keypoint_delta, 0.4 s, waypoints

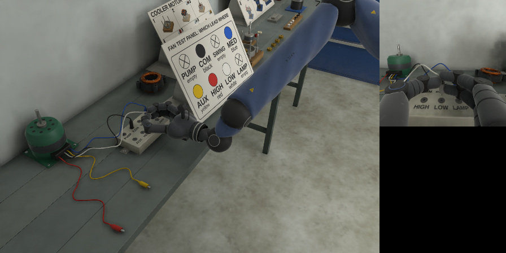R -143 644 856, -85 3 53, 53 3 85, 0, tips 0 -14 159, 15 2 159, -15 12 160. Base. Camera 725, -1 63 77, 100 1 0

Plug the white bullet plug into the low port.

R500495498501521499501521499t500511493i500493495m500489494 B500500500
